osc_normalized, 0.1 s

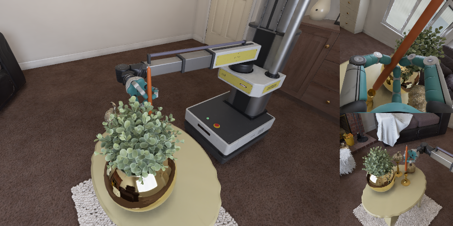R 827 145 777, 0 100 0, 100 0 1, 17, tips 0 -21 132, 12 8 131, -12 8 132. Camera 1105 666 1198, -46 -62 -64, -83 56 5

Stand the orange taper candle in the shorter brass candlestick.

[0.000, 0.000, -0.071, -0.005, 0.000, 0.000, 0.97, 0.000, 0.000, 0.000, 0.000, 0.000, 0.000, 0.000, 0.000, 0.000]
